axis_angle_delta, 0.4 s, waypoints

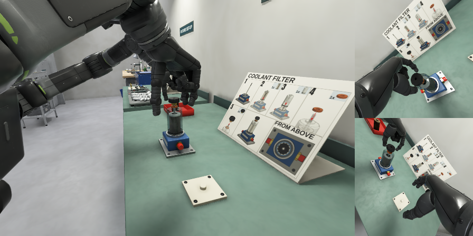R 540 -153 1089, 0 0 -100, 86 50 0, 83, tips 15 -3 125, 24 96 126, 6 96 125, -10 40 66, -21 39 60. L 607 92 1052, 0 0 -100, -100 0 0, 23, tips 3 -21 125, 28 -74 126, 6 -44 70, -10 -42 62, -22 -41 56. Camera 440 -517 1183, 27 91 -32, 96 -29 -3

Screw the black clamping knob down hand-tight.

right position: 0.0 0.0 0.0; rotation: -0.60 0.28 -0.75 0.6; gripper: 8.4; thumb: 0.0 0.0 0.0; index: 0.0 0.0 0.0; middle: 0.0 0.0 0.0; ring: 0.0 -0.1 -0.1; little: 0.1 0.0 0.0
left position: 0.0 0.0 0.0; rotation: -0.96 -0.11 -0.27 0.1; gripper: 0.8; thumb: 1.5 -1.0 -0.2; index: -1.3 1.1 -0.2; middle: 0.0 0.0 0.0; ring: 0.0 0.0 -0.1; little: 0.0 0.0 0.0
